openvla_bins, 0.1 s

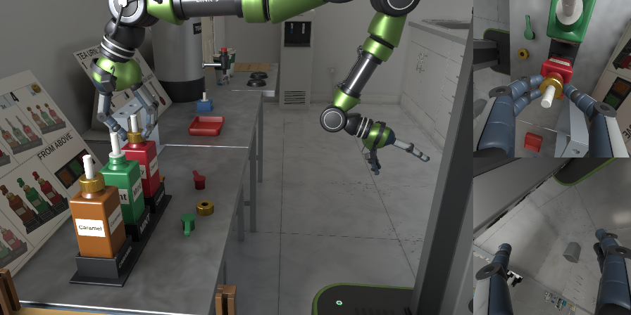R 470 16 1132, 67 64 36, -62 22 75, 126, tips 0 -75 146, 12 74 147, -12 74 147. L -201 -52 772, 19 90 39, -98 17 8, 28, tips 0 23 145, 12 -22 146, -12 -22 146. Base. Camera 1217, -2 -91 -41

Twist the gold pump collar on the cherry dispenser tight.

128 128 128 128 128 128 255 128 128 128 128 128 128 128 128 128 128 128 128 128 128 128 68 128 130 128 128 126 128 128 126 128 128 128 128
